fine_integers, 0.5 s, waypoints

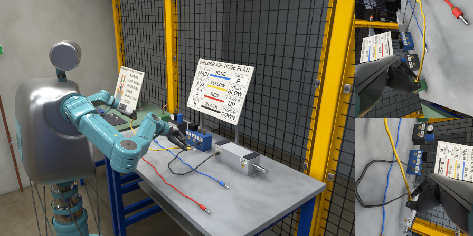R 487 -366 972, 44 -56 -70, 78 62 0, 2, tips 16 34 124, 16 58 126, 6 45 63. L 480 163 971, 60 37 -71, -52 86 0, 1, tips 15 -36 124, 15 -60 126, 7 -45 62. Base. Camera -207 -1310 1534, 53 78 -34, 82 -57 -2
48677,-36571,97221,10375,21576,-4345,233,1586,3397,12436,1579,5771,12561,636,4489,6290,47956,16278,97060,-6341,22867,2663,138,1532,-3607,12429,1548,-6017,12567,662,-4472,6230,0,0,0

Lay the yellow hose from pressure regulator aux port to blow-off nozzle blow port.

48618,-36703,97206,10381,21583,-4317,0,1670,4416,12142,1699,4853,12264,632,4493,6283,47892,16144,97124,-6352,22845,2687,45,1533,-4408,12228,1662,-5149,12316,655,-4474,6305,433,1883,2
